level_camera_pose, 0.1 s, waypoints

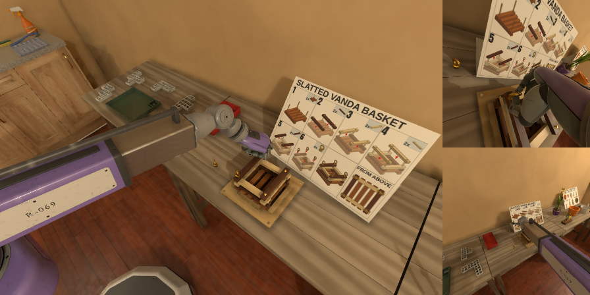R 45 605 509, -2 100 1, 100 2 0, 0, tips 18 39 104, 19 58 104, 6 37 87, -8 31 78, -18 32 71. Base. Camera 1485, -10 73 68, 99 14 0
R511651377498600501600502500000t500500500i500500500m500500500r500500500l500500500 B500500500

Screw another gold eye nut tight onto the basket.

R511652378500600500587500450000t501497502
